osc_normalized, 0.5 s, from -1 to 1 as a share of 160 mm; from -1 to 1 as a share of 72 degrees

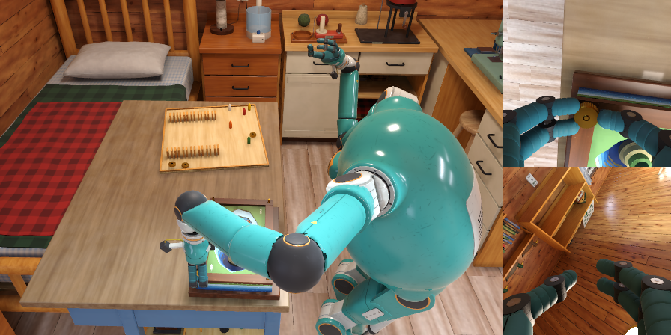R 381 -382 1190, 40 73 56, -88 12 47, 20, tips 0 -20 145, 12 18 147, -12 18 147. L 371 438 903, -1 -1 -100, 47 -88 0, 16, tips 0 18 129, 12 -15 131, -12 -15 131. Base. Camera -21 974 1765, 34 -71 -62, -90 -43 0

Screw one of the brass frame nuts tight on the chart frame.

[0.000, 0.000, 0.000, 0.000, 0.000, 0.000, 0.67, 0.000, 0.000, 0.000, 0.000, 0.000, 0.000, 0.000, 0.000, 0.000, -0.001, -0.001, -0.003, -0.003, -0.001, -0.814, 0.98, 0.000, 0.000, 0.000, 0.000, 0.000, 0.000, 0.000, 0.000, 0.000, 0.000, 0.000, 0.000]
